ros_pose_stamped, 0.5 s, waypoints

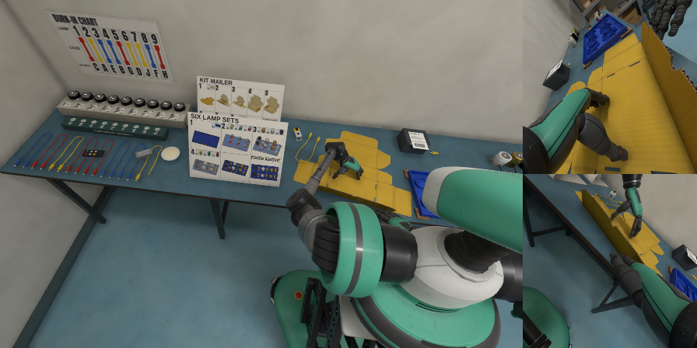R 258 -110 824, -4 8 -100, 95 31 -2, 30, tips 55 104 74, 27 143 97, 4 153 102, -17 145 98, -40 123 85. L 531 23 815, 0 -3 -100, -13 99 -3, 96, tips 15 10 123, 21 -106 124, 4 -106 126, -13 -107 122, -28 -104 102. Base. Camera -171 385 1746, 58 4 -82, 13 -99 5
right_pose: {position: {x: 0.2575, y: -0.1097, z: 0.8237}, orientation: {x: -0.586, y: -0.809, z: -0.020, w: 0.040}}
right_gripper: {position: 0.0297}
right_thumb: {thumb_x: 0.0552, thumb_y: 0.1037, thumb_z: 0.0742}
right_index: {index_x: 0.0267, index_y: 0.1434, index_z: 0.0972}
right_middle: {middle_x: 0.0042, middle_y: 0.1534, middle_z: 0.1021}
right_ring: {ring_x: -0.0173, ring_y: 0.1449, ring_z: 0.0976}
right_little: {little_x: -0.0401, little_y: 0.1231, little_z: 0.0852}
left_pose: {position: {x: 0.5311, y: 0.0227, z: 0.8154}, orientation: {x: -0.066, y: 0.998, z: -0.015, w: 0.001}}
left_gripper: {position: 0.0960}
left_thumb: {thumb_x: 0.0149, thumb_y: 0.0105, thumb_z: 0.1226}
left_index: {index_x: 0.0211, index_y: -0.1057, index_z: 0.1242}
left_middle: {middle_x: 0.0037, middle_y: -0.1059, middle_z: 0.1256}
left_ring: {ring_x: -0.0126, ring_y: -0.1069, ring_z: 0.1215}
left_little: {little_x: -0.0281, little_y: -0.1044, little_z: 0.1022}
base: {forward: 0.0000, left: 0.0000, turn_left: 0.000}

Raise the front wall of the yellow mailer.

right_pose: {position: {x: 0.2758, y: -0.1850, z: 0.8246}, orientation: {x: -0.516, y: -0.857, z: 0.002, w: -0.001}}
right_gripper: {position: 0.0300}
right_thumb: {thumb_x: 0.0559, thumb_y: 0.1037, thumb_z: 0.0741}
right_index: {index_x: 0.0266, index_y: 0.1428, index_z: 0.0978}
right_middle: {middle_x: 0.0042, middle_y: 0.1527, middle_z: 0.1028}
right_little: {little_x: -0.0395, little_y: 0.1230, little_z: 0.0853}
left_pose: {position: {x: 0.5283, y: 0.0253, z: 0.8040}, orientation: {x: -0.066, y: 0.998, z: -0.003, w: -0.006}}
left_gripper: {position: 0.0864}
left_thumb: {thumb_x: 0.0160, thumb_y: 0.0082, thumb_z: 0.1232}
left_middle: {middle_x: 0.0047, middle_y: -0.0988, middle_z: 0.1264}
base: {forward: -0.0001, left: 0.0000, turn_left: 0.000}
